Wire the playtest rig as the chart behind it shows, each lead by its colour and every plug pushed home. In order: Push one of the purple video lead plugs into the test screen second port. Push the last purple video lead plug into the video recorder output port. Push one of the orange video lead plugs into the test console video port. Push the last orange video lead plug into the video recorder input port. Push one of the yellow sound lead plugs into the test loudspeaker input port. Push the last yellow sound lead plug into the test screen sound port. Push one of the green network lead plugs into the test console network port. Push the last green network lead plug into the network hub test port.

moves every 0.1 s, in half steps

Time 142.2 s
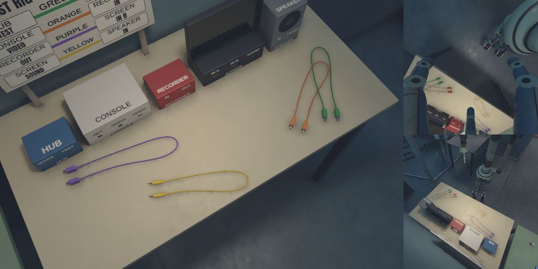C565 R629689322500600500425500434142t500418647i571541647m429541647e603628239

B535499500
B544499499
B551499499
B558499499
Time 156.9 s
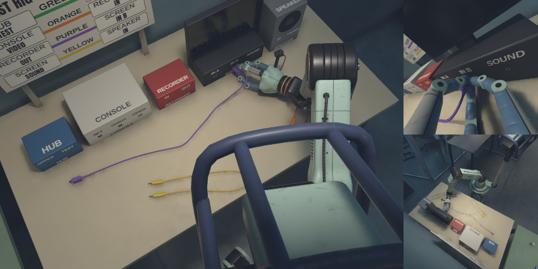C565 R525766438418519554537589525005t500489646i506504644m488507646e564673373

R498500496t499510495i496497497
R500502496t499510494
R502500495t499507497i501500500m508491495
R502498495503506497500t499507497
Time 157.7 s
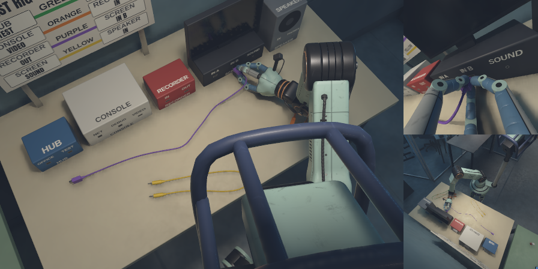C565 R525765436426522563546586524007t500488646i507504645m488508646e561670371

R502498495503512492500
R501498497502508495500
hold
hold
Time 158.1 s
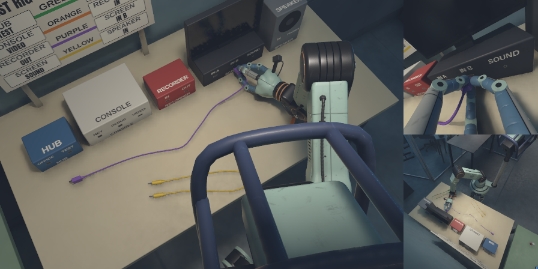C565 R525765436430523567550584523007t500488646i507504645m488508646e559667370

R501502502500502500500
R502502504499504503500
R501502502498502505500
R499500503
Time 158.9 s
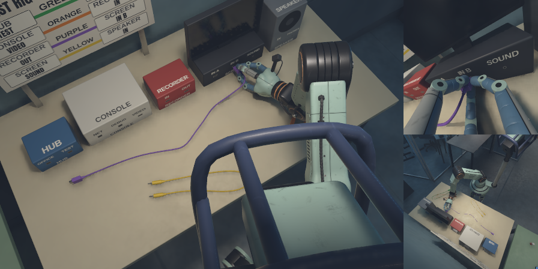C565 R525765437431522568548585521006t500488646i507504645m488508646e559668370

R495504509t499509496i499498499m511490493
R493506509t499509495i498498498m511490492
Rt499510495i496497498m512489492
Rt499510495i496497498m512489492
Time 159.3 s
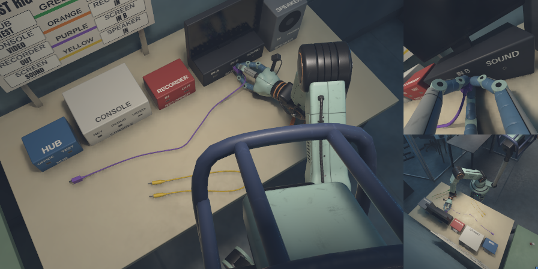C565 R524766438431522568548585521006t500489646i507503644m488508646e558669371

R496502506500500500500t499510495
Rt499510495
Rt499512494i495496496m515487489
R494504507t499513493i493495495m517486488
Rt499510495i495496497m513489492
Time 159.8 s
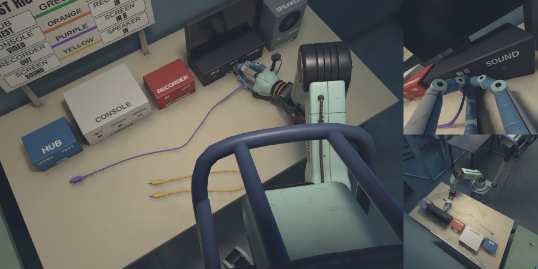C565 R524766438430522568548585521005t500489646i506503644m488507645e558669371

R494502502493500494500t500503499i498499500m504496498
R497500499485500491500t500499500i501501500m499501500
R500498496t500497500i503502500m497501500
R503500492t500495500i505503500m496502500
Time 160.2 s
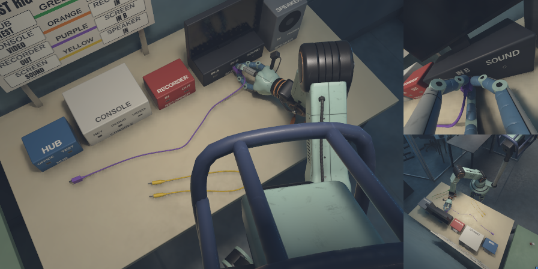C565 R524766438431529567551584516010t500486646i508504644m486510646e558666368

R504500489497504503500t500493500i508505501m495501499
R502500490495508509500i507504502m496501500
R500502485491516519500t500497501i505503502m499500501
R500504480485526530500
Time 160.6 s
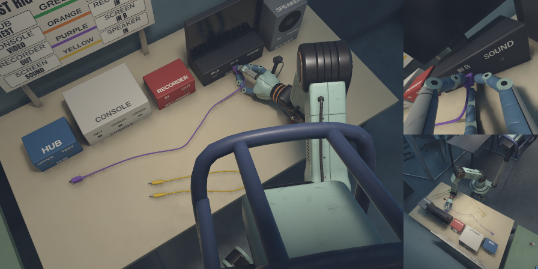C565 R525766435435526571543590507023t500480646i515508646m482511647e557666368

R500504480482534538500i502501501
R498504481481536541500
R496504486483532536500
R498504490488526527500i501501500
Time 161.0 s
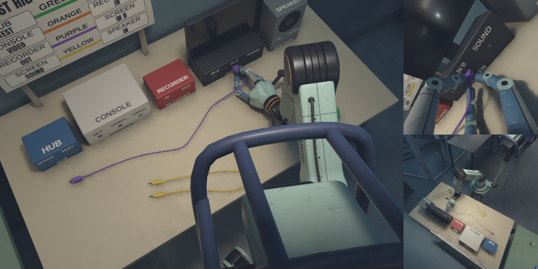C565 R525767432448520583515598486023t500480647i517509647m483510647e551668369

R500502496494514516500
hold
hold
hold
R500498500t500504500i496498500m504498500
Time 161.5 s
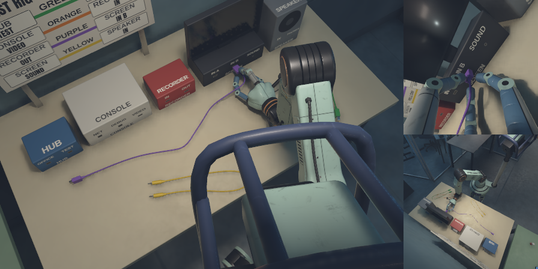C565 R525767431450519584510598484023t500480647i517510646m483510647e549669369

R500496500t500507497i492496496m508495496
Rt500505500i496498500m504497500
R500500500498498501500t500504500i497498500m504498500
Ri499499502
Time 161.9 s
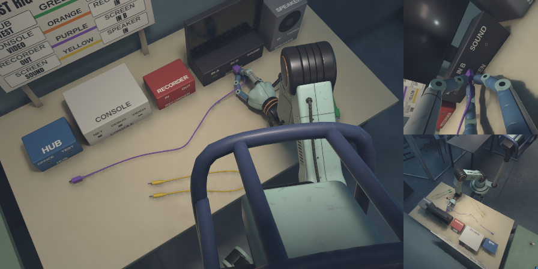C565 R525766431449519584510598483011t500487646i512507646m488507646e550668369

R500500500500500500500t500502499i498498499m503498498
Rt500512494i485491491m515491491
Rt500499500i499500500m500499500
R499502503t500505498i493496497m507496497
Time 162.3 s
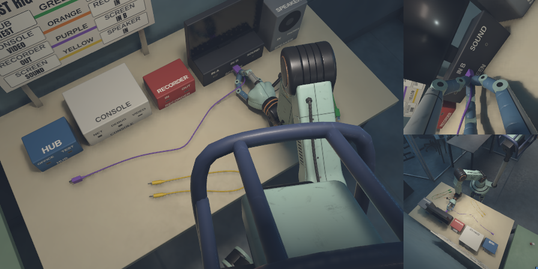C565 R525766431449519584510598484004t500490645i509505645m492504645e550668369

R498504505t500511494i485492491m514492491
R495506509t500515492i482490487m518490487
R491504510t500513493i483491489m516491489
R490502513t500511494i485492490m515492491
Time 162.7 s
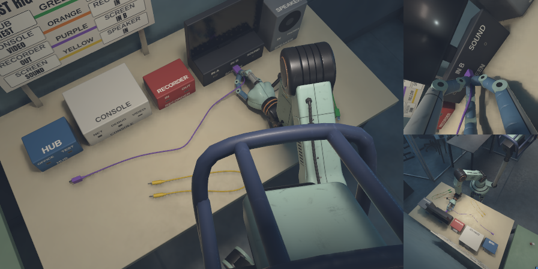C565 R525767432449519584510598483001t500491644i508504644m493504644e549669369

R488500514i486492491m514492491
R489500515t500510495m513493492
R491500515i486493492
hold
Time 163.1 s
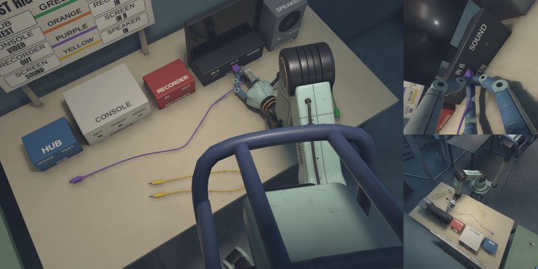C565 R524767433450519584510598483001t500491644i508505644m493504644e549669369

hold
R497500508t500509495i487493492
R501500502t500504497i492496495m507496495
R505500496t500495501i502501500m497502500
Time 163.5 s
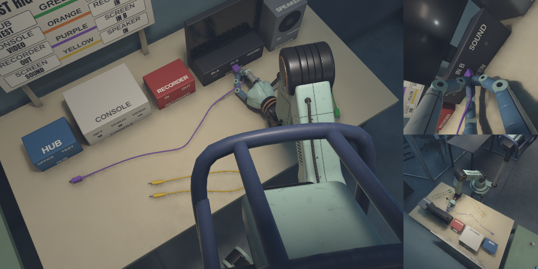C565 R525767432449519584510598483002t500491644i508504644m492504644e549669369

R509498492497500499500t500489502i509506502m490506502
R518496490491500495500t500488502i511506502m489507502
R525494492485500491500i509505502m491505502
R526494495479500487500t500497500i504502501m496502501
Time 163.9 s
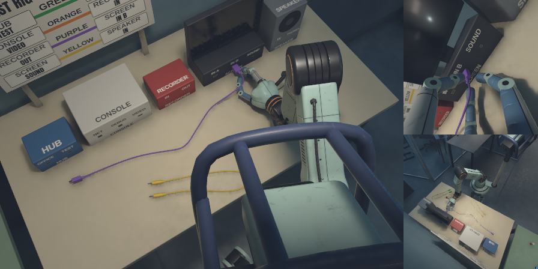C565 R529767431451528582515596476026t500479646i518510646m482510646e551665367

R526490495479500487500
R527476493485500491500
R528460490491500495500m501500500
R525454492
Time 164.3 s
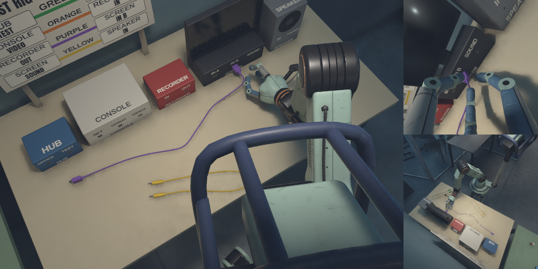C565 R535761429453538579520592467027t500479646i518510647m481511647e555654358

R518460492497500499500
R511478495
hold
hold
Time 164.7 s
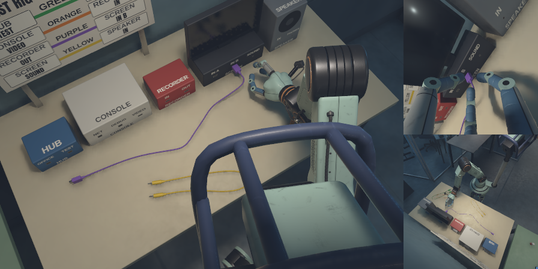C565 R537757428453540579520592466026t500479646i518510647m482511647e556649353

R499482492502498499500
R495464483503496501500
R478458468499488503500
R453462457497478503500
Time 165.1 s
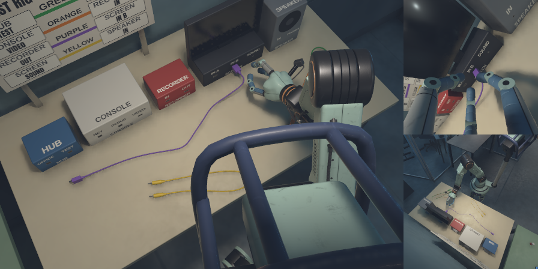C565 R533749423447539576522592468026t500479646i518510647m482511647e556645347

R429468450495470504500
R413472444491464504500
R402480440490460502500
R398490439492458501500
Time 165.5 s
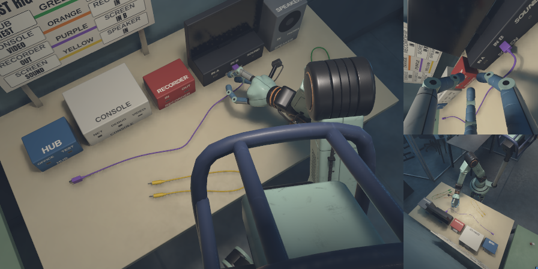C565 R516745411431541560527591469026t500479646i518510647m482511647e553640339

R392496442492456501500
R390498447491456499500
R388500448492454497500
R388502448494454496500
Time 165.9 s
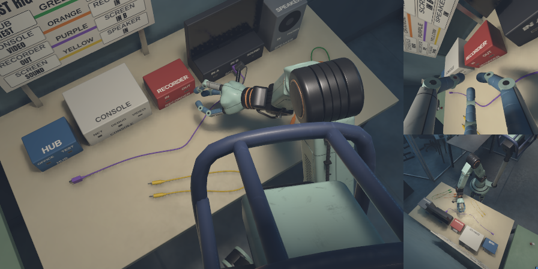C565 R489744397416545529539589475026t500479646i518510647m482511647e547640337

R389502445496452495500
R392504442496452495500
R394508441498454494500
R395510443500454496500
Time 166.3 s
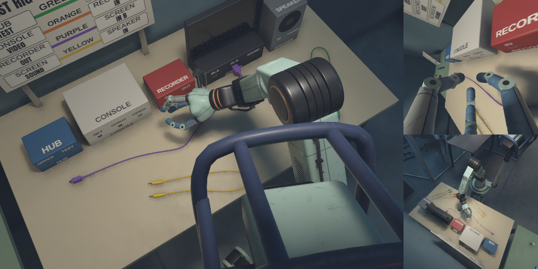C565 R466745383413550498550586489026t500479646i518510647m482511647e539642338

R392510446504454494500
R390512447504456494500
R391516444506458493500
R390522441508460494500
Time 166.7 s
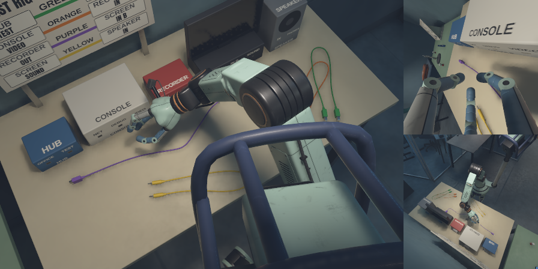C565 R443749371421555473555583509026t500479646i518510647m482511647e528648340

R390526442509462496500
R389528443511464495500
R395530447511468495500
R405532451510474498500
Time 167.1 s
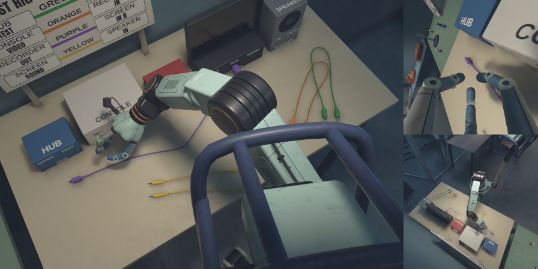C565 R423754360431560460553580528026t500479646i518510647m482511647e513658341

R423530461506480499500
R442528471504486500500
R462526482503492501500
R478520490500496500500
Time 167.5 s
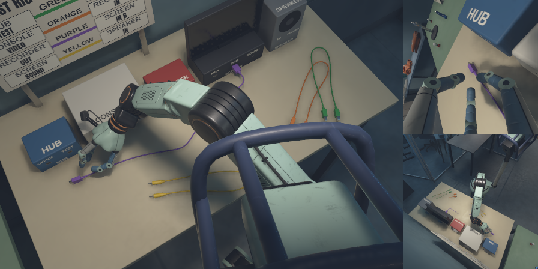C565 R409761353436562454550579537026t500479646i518510647m482511647e504667341

R489512496
hold
hold
R500500500
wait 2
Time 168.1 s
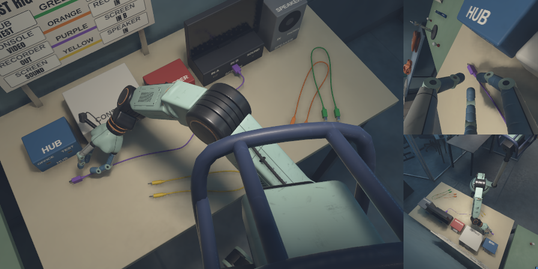C565 R408762352437562454550579537026t500479646i518510647m482511647e503668341

R491508495
R483516486
R474522481
R471526478499500503500
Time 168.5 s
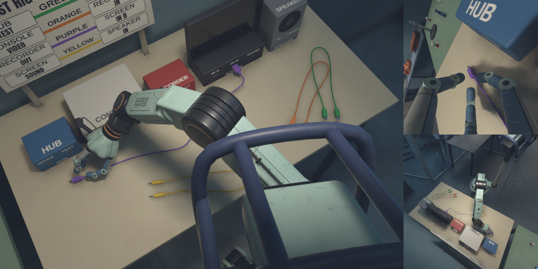C565 R404766349437562453550579537026t500479646i518510647m482511647e500671341

R475524478
R481520482
R486516487500500500500
R487514490
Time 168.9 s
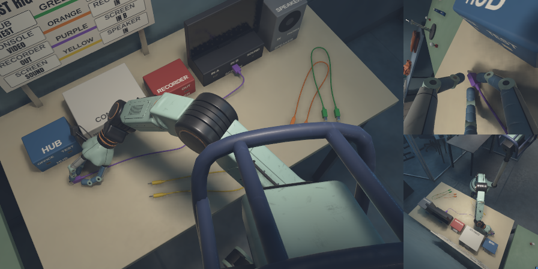C565 R400770345436561453549579536026t500479646i518510647m482511647e497675340

R493510494
R497506499t500505500i495497500m505497500
R501502502t500503500i498499499m501499499
Rt500504498i493496497m506496497
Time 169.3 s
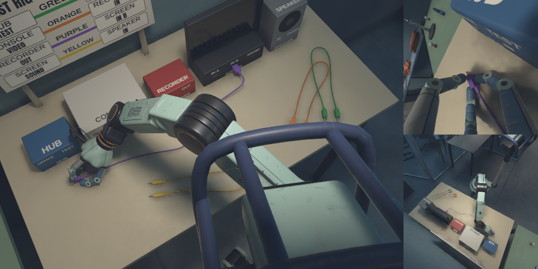C565 R400771345436561453549579536020t500482646i515509646m484509646e496676340

R501502502t500504500i496498500m504498500
R503502501t500503501m502499501
Ri503502501m497502501
Rt500504500
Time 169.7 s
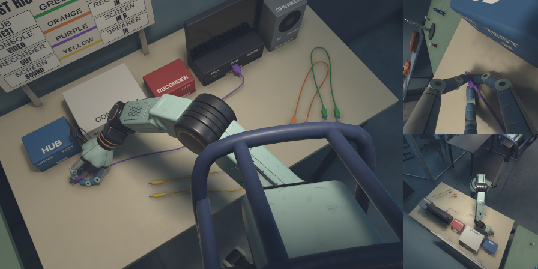C565 R400771345436561453549579536015t500485647i513507647m486508646e496676340

Rt500501499i497499499m502499499
Rt500505498i491495497m509495497
Rt500504498
Rt500504498i493496497
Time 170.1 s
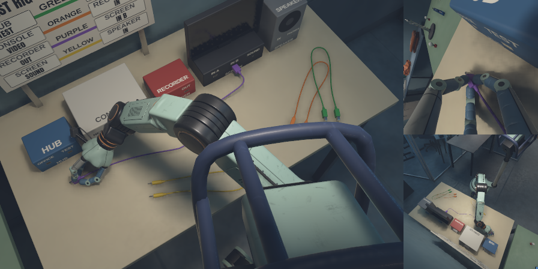C565 R400771345436561453549579536010t500488646i512506646m488506646e496676340

R501496502t500504498i492496496m507497497
R501490502t500505497i491496495m508496496
R500482500i489496494m509496495
R500478500t500505498i488495494m511495495
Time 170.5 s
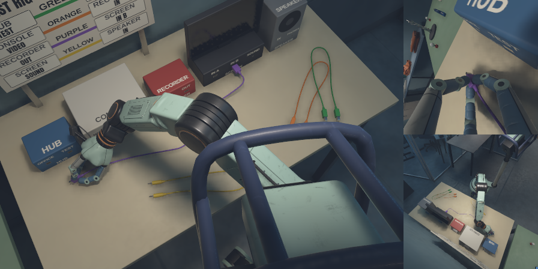C565 R400769346436561453549579536009t500489644i512505646m488506646e497675340

R498474501t500505498i487495494m512495494
R499472503t500506497i487495493m512495493
R500482500
Rm512495493
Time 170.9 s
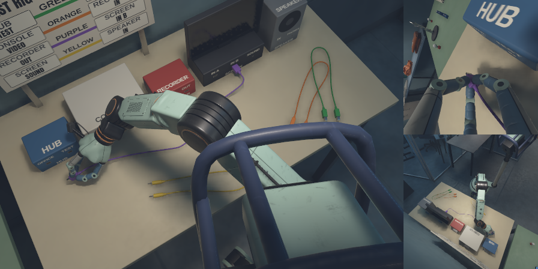C565 R400764346436561453549579536008t500490644i511505646m488506645e498672339

Ri486495493
hold
R501496502t500505498
R508480503504504500500
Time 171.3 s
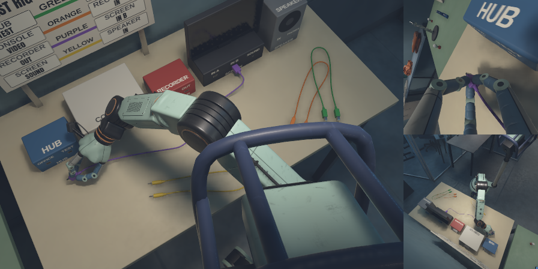C565 R400763346436561454549579536008t500490645i511505646m488506645e498672339

R518462506512508497500
R534454509521518493500i486495492m513496494
R550458515528526490500
R563468525533530486500
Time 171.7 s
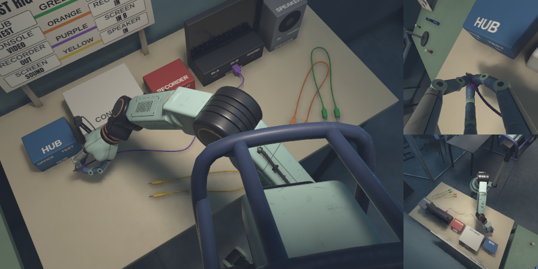C565 R409755349434571475559570541008t500490645i511505646m488506645e506658333

R573478534535532485500
R579484538538532486500
R582488539538532486500i486496492m513496493
R572494530532526488500
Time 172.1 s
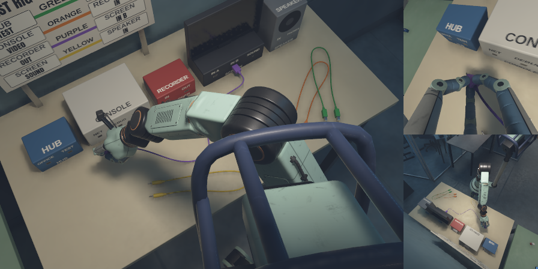C565 R426751359439579509574553541007t500490645i511505646m488506645e519644324

R558500523527520491500t500504498
R548504521523516492500i485496492
R535504515519512494500
R530506513515510494500
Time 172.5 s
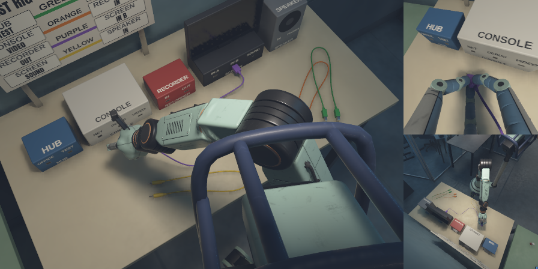C565 R435751363444578528581543541007t500490645i511505646m488506645e524640319

R530508513513510494500
R530506513513510494500
R527504512513510494500
R539508520519514494500m514496493
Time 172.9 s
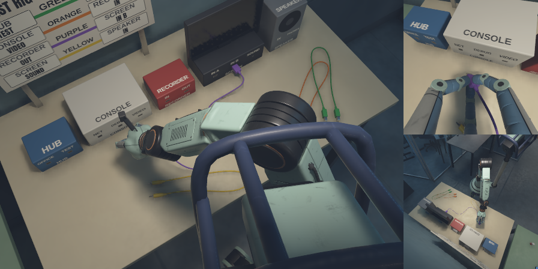C565 R441752367450577540585536538007t500490645i511505646m488506645e525639318

R559512531531518491500
R572512541538522488500
R578512545539522485500t500503498
R582516550541522485500
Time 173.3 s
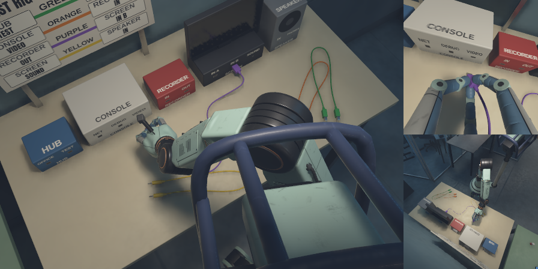C565 R457754376464566566593518532007t500490644i511505646m488506645e524639318

R584516553541522485500i484496492
R579520553541520485500t500503499
R570526553542518482500
R563528556543518484500
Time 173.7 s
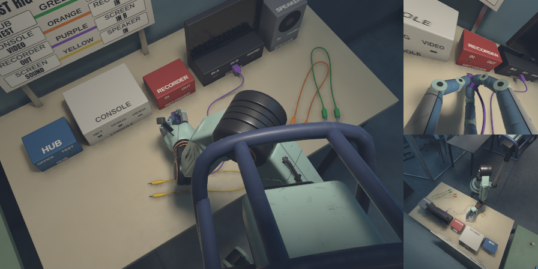C565 R474758389481545587598499522007t500490645i511505646m488505645e515646323

R562530563541520485500
R547530565535518489500t500506497i487494493m513494494
R529528564528514494500
R513522551519510498500t500506497m513494493
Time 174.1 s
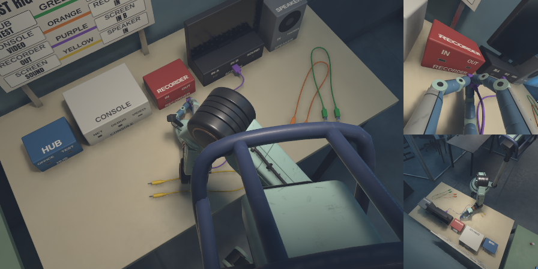C565 R483763403494525597599489509007t500490645i511504646m488504646e504661334

R502514536509506501500
R498508520504504500500t500507497
R499506509
hold
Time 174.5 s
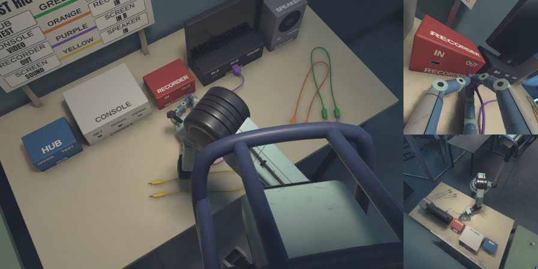C565 R483765406497522598599489506006t500491645i511504646m488504645e502666338

Ri486494493m513495493
hold
hold
R498500505501496502500
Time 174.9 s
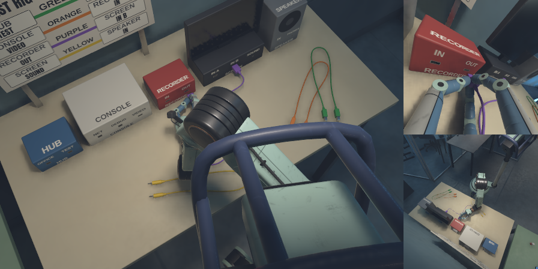C565 R483765407496521598599489506006t500491645i511504646m488504645e502666338

R497502508501492502500
R499504507500490500500
R499504507
R497502508
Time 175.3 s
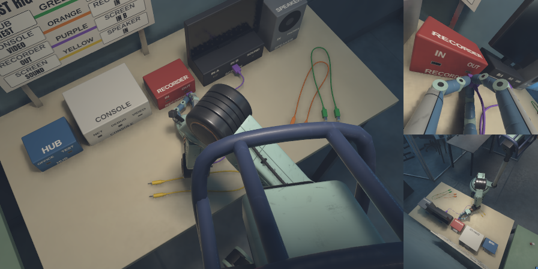C565 R482766408491521597599490511006t500491645i511504646m488504645e503667340

R497500508500498500500
R497500508
R496502506
R494504507
